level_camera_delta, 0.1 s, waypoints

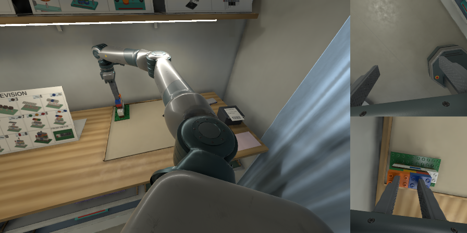R -375 440 708, -1 100 0, 29 0 -96, 38. L -569 156 -417, 0 100 0, 30 0 95, 128. Base. Head -72 41. Camera 579, 0 66 75, 100 0 0

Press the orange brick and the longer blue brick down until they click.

R504521500499500498499 L499499503500500500500 B500500500 E501500
